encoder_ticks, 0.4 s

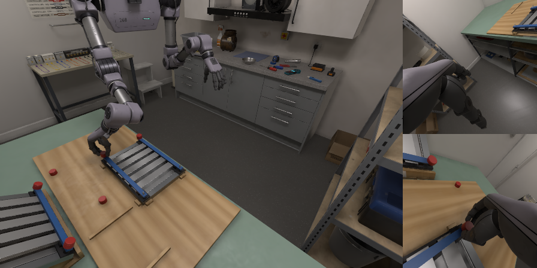R joints 34 0 44 -27 -104 133, 501 -363 72, 0 -1 -100, -69 -73 0, 22, tips 16 28 125, 22 64 124, 5 65 126, -12 43 55, -28 40 51. L joints -5 -4 131 -3 -89 -2, 411 260 214, 0 0 -100, -100 0 0, 96, tips 15 12 123, 26 -105 124, 5 -106 125, -16 -106 122, -40 -102 103. Torso joints 655. Base. Camera 1237 -365 634, -66 45 -60, 55 83 2
2438,2043,2551,1736,860,3564,22,16,28,125,22,64,124,5,65,126,-12,43,55,-28,40,51,1993,2007,3541,2017,1032,2021,96,15,12,123,26,-105,124,5,-106,125,-16,-106,122,-40,-102,103,655,0,0,2048

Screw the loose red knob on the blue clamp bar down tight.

2240,2025,2841,1602,1078,3065,30,15,23,125,22,70,125,5,71,126,-12,42,57,-28,39,52,1993,2007,3541,2017,1032,2021,96,15,12,123,26,-105,124,5,-106,125,-16,-106,122,-40,-102,103,655,0,0,2048
